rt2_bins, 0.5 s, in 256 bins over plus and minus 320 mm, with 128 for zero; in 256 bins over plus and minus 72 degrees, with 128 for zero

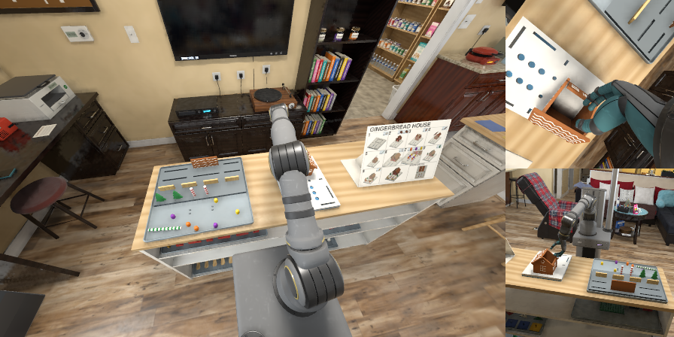R 563 -139 1000, -8 -79 -61, 13 59 -79, 27, tips 12 19 104, 20 59 106, 5 60 105. Base. Camera 16 145 1554, 64 -11 -76, -17 -98 0

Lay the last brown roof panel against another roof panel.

0 132 172 122 155 128 89 164 128 128 128 128 128 128 128 128 128 128 128 128
